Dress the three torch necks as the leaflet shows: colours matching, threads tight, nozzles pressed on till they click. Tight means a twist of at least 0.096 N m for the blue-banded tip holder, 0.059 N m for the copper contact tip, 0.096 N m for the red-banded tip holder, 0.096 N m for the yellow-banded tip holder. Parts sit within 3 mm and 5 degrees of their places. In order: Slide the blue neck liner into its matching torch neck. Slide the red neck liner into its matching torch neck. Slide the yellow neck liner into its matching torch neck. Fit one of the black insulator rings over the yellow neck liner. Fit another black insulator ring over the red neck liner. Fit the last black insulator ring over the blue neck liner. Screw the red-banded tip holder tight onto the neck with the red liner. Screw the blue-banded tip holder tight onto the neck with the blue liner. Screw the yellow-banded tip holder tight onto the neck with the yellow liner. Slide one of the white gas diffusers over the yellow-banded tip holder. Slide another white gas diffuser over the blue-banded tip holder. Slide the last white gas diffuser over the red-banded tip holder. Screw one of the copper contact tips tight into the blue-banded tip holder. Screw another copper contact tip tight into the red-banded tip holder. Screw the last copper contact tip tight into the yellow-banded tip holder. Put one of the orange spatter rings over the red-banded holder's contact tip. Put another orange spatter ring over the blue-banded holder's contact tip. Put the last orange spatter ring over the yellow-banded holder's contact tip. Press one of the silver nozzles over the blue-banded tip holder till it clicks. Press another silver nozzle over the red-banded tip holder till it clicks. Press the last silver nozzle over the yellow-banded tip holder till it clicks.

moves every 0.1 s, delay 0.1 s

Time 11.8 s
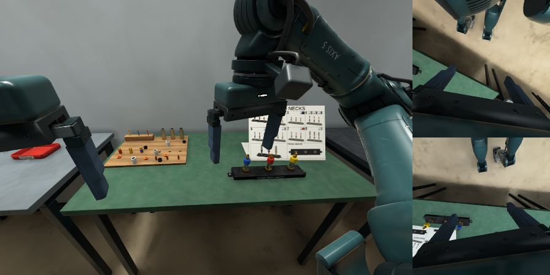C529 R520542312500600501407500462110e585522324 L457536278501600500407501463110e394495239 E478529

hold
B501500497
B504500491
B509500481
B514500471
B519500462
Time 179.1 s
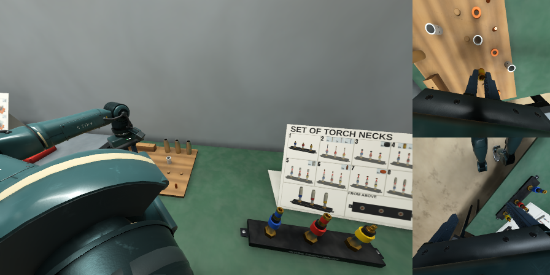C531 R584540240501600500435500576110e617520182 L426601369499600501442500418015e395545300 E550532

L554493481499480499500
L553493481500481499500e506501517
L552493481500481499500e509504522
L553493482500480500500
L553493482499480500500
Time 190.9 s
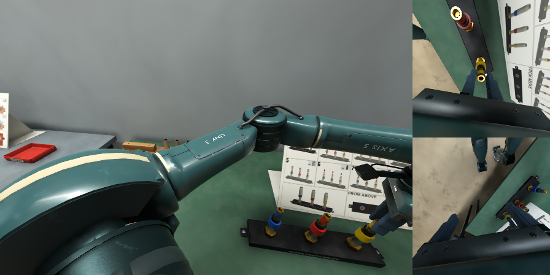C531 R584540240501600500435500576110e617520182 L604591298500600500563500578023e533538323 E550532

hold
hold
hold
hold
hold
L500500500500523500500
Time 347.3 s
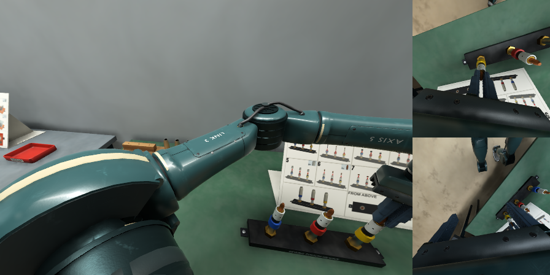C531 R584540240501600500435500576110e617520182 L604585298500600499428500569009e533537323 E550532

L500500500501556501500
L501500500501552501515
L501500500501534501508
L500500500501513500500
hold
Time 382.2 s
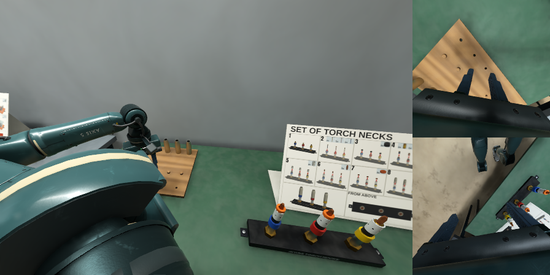C531 R584540240501600500435500576110e617521182 L445598353501600500414500449035e394546299 E550532

L456516515e497501485
L466519511e498501490
L481518506e499502495
L493515502
L500508500
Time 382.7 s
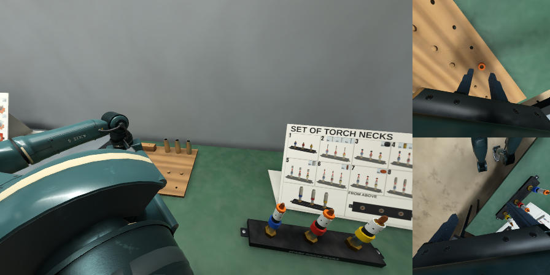C531 R584540240501600500435500576110e617520182 L428606358501600500414500449035e393547291 E550532

hold
hold
hold
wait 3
L500507501
L499514501
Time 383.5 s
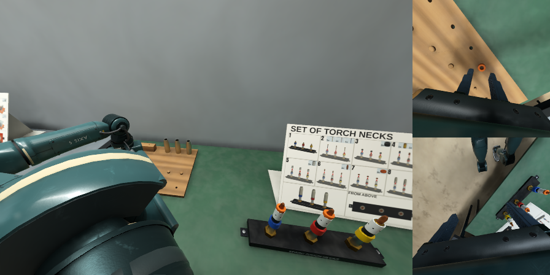C531 R584540240501600500435500576110e617520182 L428608358500600500414500449035e393547291 E550532

L499518500
L500518500
L500516500e500506500
L500513500e500505500
L500508500
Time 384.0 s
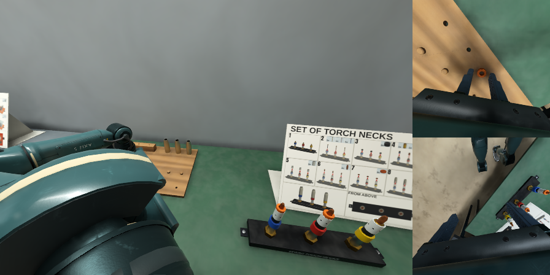C531 R584540240501600500435500576110e617521182 L427617358500600500414500449035e393549292 E550532

L500505500
L500503500
hold
hold
L500499500500500500474
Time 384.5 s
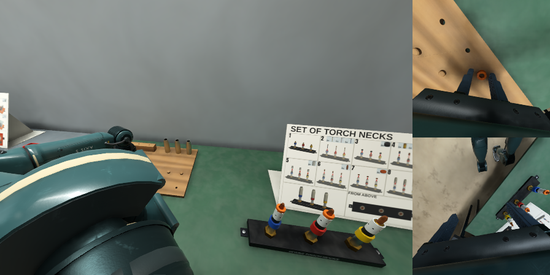C531 R584540240501600500435500576110e617521182 L427619358500600500414500449035e393549293 E550532

hold
L500500500
hold
L500499500
L500493500
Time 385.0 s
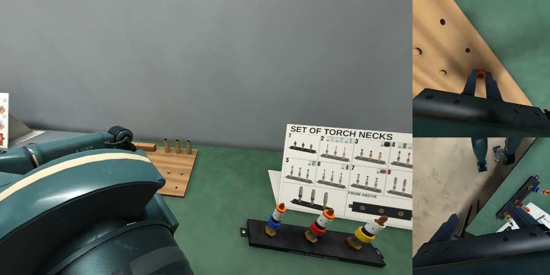C531 R584540240501600500435500576110e617521182 L427619358500600500414500449020e393549293 E550532

L500486500
L500480500
L500477500e499499496
L500481500
L500487500
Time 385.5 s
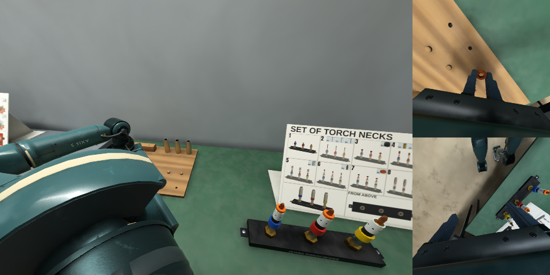C531 R584540240501600500435500576110e617521182 L427610358500600500414500449020e393548292 E550532

hold
L500498500
hold
hold
L511498497
L524495493
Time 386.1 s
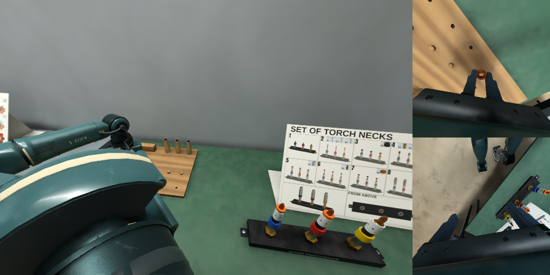C531 R584540240501600500435500576110e617521182 L429607358500600500414500449020e393547292 E550532

L537492489e502500511
L545491487e504500518
L550490485e506502523
L552490485e508502529
L552489485
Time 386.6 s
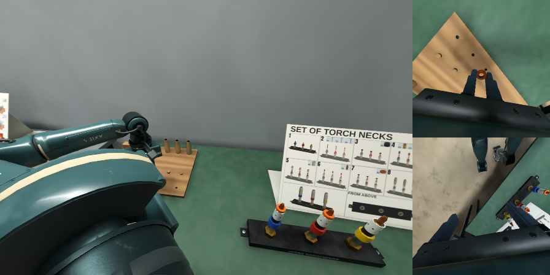C531 R584541240501600500435500576110e617521182 L449604352499600500414500449020e394548299 E550532

L553489484
L552489484
L552489484
L552489485
L552490485
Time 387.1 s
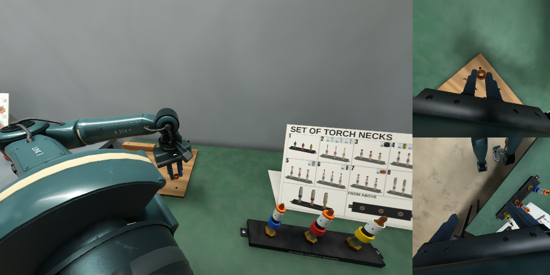C531 R584541240501600500435500576110e617521182 L480597343500600500414500449020e407546325 E550532

L552490485
L551490484
L551489484
L551489484500500500500
L552489483e562490529
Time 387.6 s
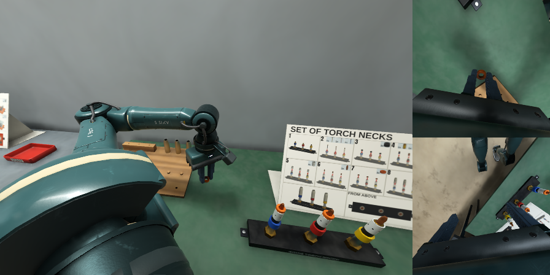C531 R584541240501600500435501576110e617521182 L505592336500600500414500450020e427544344 E550532

L552490483
L551490483
L551490482
L551490482
L551489481
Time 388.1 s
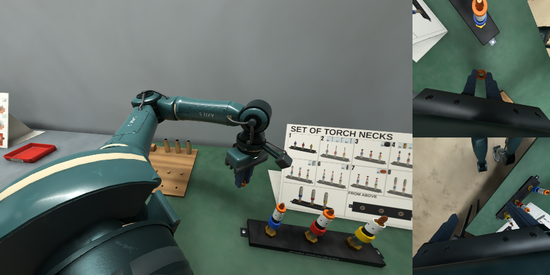C531 R584540240501600500435501576110e617520182 L532586327499600500414499450020e460539355 E550532

L552489481501500499500
L551489481e555489491
L551490481e554487486
L551490480e551490483
L551490480
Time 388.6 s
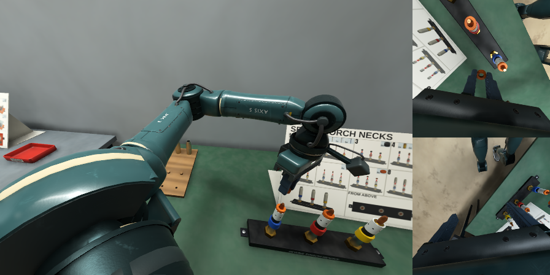C531 R584540240501600500435501576110e617521182 L559581316500600500414500450020e491534353 E550532

L552489480
L551489481
L551489481501500499500
L552489481
L551491481
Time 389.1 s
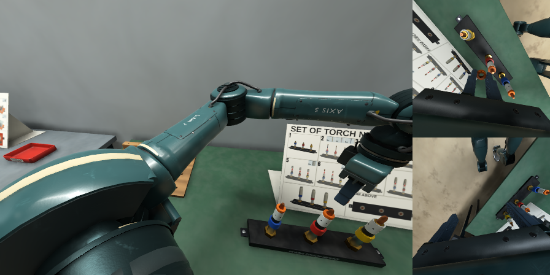C531 R584540240501600500435501576110e617520182 L589575304499600500414499449020e521529335 E550532

L544497484
L535504488
L521511494
L507513499
L500509502
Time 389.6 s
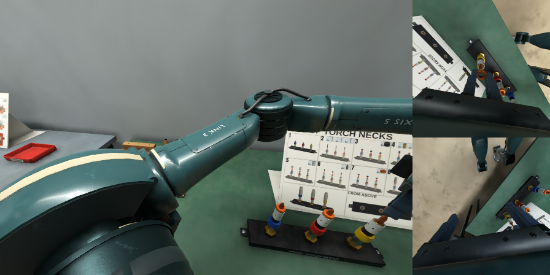C531 R584540240501600500435500576110e617520183 L603577298499600500414499449020e532530322 E550532

hold
L500500500
hold
L500500500
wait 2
L500506500
L500511501
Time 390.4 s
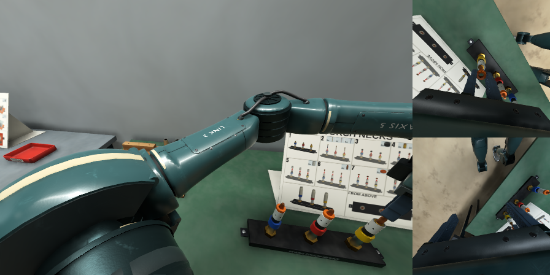C531 R584540240501600500435500576110e617521182 L603579298500600500414500449020e532532322 E550532

L500515501
L501514500
L500512500
L500510500
L500507500
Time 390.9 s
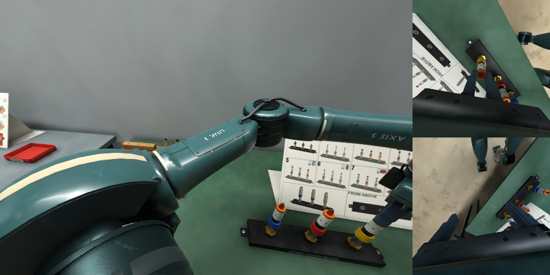C531 R584540240501600500435500576110e617521182 L604585299500600500414500449020e532534323 E550532

L500505500500500500515
hold
hold
L500500500
hold
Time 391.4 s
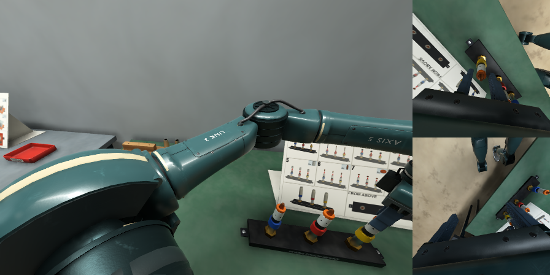C531 R584540240501600500435500576110e617521182 L604587299500600500414500449035e532536323 E550532

hold
L500488500
L498477502
L487474510
L473480520
L463490529
